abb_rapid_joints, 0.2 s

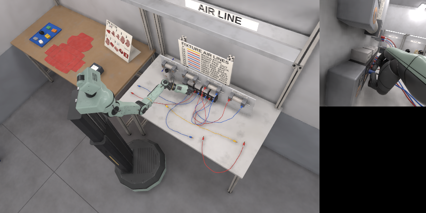R joints -52 26 58 -71 -67 114, 648 404 49, 62 10 -78, 69 -55 47, 0, tips 21 43 128, 24 67 131, 8 54 76, -13 51 68. Torso joints 745. Base. Camera 609 -826 1925, -12 50 -86, 99 -2 -15
MoveAbsJ [-52.3,26.4,57.7,-70.8,-67.3,113.6], vmax, fine, tool0;
g_MoveTo 0.0;
Set_thumb [20.8,42.6,128.1];
Set_index [24.5,67.3,131.0];
Set_middle [8.4,53.9,75.6];
Set_ring [-13.4,51.5,67.7];
Set_torso [745.2];
Set_base [0.0,0.0,0.0];

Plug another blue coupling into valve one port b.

MoveAbsJ [-52.3,28.6,54.3,-71.4,-66.6,114.9], vmax, fine, tool0;
Set_thumb [26.5,65.0,114.6];
Set_index [29.5,45.1,116.0];
Set_middle [8.4,53.9,75.5];
Set_ring [-13.4,51.4,67.8];
Set_base [0.1,0.0,0.0];
